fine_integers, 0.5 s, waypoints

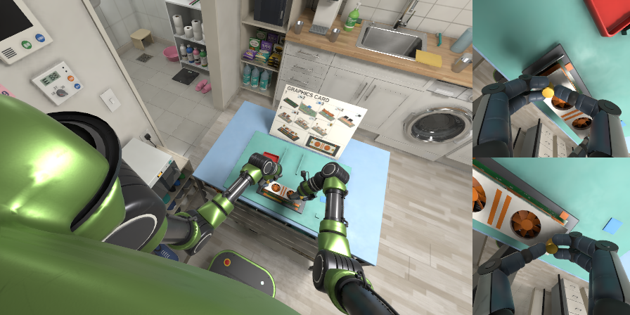R 518 -89 77, 1 0 -100, 61 -79 1, 7, tips 0 -15 128, 12 10 130, -12 9 130. L 523 76 75, -2 0 -100, 76 -65 -2, 7, tips 0 12 128, 12 -11 130, -12 -14 130. Base. Camera 97 32 956, 47 24 -85, 46 -89 0
51837,-8945,7692,29656,10174,129,745,0,-1494,12808,1151,982,13028,-1151,941,12980,52284,7645,7549,-28454,-13094,280,715,0,1155,12815,1152,-1150,12973,-1152,-1389,13036,0,0,0

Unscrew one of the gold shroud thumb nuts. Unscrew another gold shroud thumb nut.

51773,-8793,7738,31368,1341,-17,1365,0,-1719,12806,1152,1251,12973,-1152,1231,12957,52071,7483,7641,-31041,-4547,67,1453,0,1499,12804,1151,-1494,12951,-1152,-1800,12978,-10,13,1
